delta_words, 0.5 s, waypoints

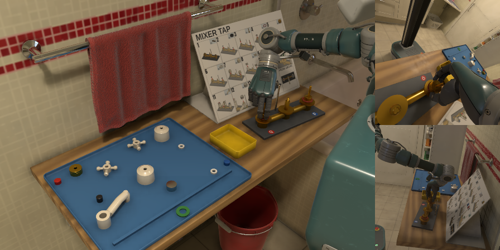R 248 632 979, 0 100 0, -32 0 -95, 30, tips 15 21 125, 24 66 125, 6 66 125, -10 43 56, -22 42 51. Base. Camera 698, 0 57 82, 100 -1 0

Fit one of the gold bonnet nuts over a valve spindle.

R right 1 down 1 tipaway 0 open 15t500495500i500509500m500509500r500498505l500498505 B500500500
